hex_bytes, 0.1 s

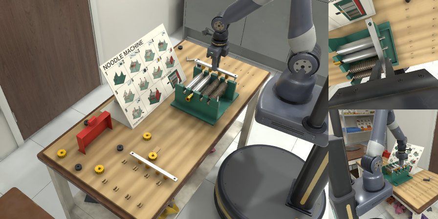R 238 874 1199, 0 100 0, 58 0 82, 13. Base. Camera 1791, 1 69 73, 100 -1 0

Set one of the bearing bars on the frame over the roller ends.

7FF80380D800800800FF0800800800
